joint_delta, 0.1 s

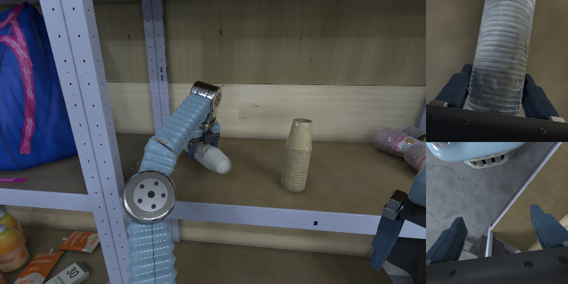R joints -78 26 -34 57 0 115 45, 309 47 145, 0 0 -100, 0 100 0, 94. L joints 69 25 76 48 -66 99 -130, 428 637 63, 17 34 -93, 97 -25 8, 71. Torso joints 255. Camera 30 75 368, 58 73 -36, 78 -62 0

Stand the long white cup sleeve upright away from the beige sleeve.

L498494508468530513550495
